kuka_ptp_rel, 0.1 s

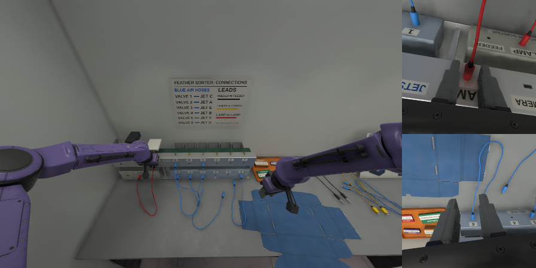R joints 158 12 -3 129 -16 -23 7, 427 -275 242, 17 3 -99, -18 98 0, 30. L joints 115 36 36 88 -73 -44 60, 628 268 176, 37 0 -93, -1 100 0, 28. Torso joints 838. Base. Head 0 38. Camera 137 0 787, 79 0 -62, 0 -100 0

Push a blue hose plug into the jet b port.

R: PTP_REL {A1 -0.05, A2 0.01, A3 0.01, A4 -0.05, A5 0.01, A6 -0.02, A7 0.00}
L: PTP_REL {A1 2.08, A2 0.81, A3 -0.64, A4 2.15, A5 0.03, A6 -0.69, A7 0.80}
